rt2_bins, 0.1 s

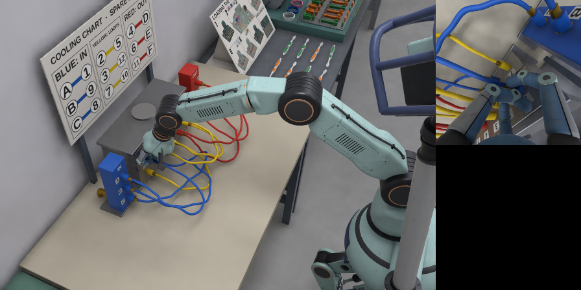R 677 145 974, 36 3 -93, 93 7 36, 16, tips 0 28 102, 9 0 128, -11 -4 128. Base. Camera 89 896 2014, 30 -63 -72, -91 -42 -1

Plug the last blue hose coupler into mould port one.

0 127 127 128 128 128 128 253 128 128 128 128 128 128 128 128 128 128 128 128
